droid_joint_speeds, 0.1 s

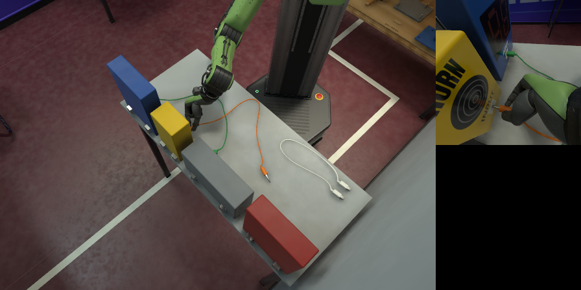R joints 17 28 98 -104 143, 529 -417 52, 65 -7 -75, -59 -68 -45, 3, tips 15 34 124, 16 58 125, 7 44 64, -10 43 57. Torso joints 680. Camera 1059 -226 1029, -43 -8 -90, -13 99 -3

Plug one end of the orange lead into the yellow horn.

[0.00, 0.00, 0.00, 0.00, 0.00, 1.00, 0.000, 0.000, 0.000, 0.000, 0.000, 0.000, 0.000, 0.000, 0.000, 0.000, 0.000, 0.000, 0.000]
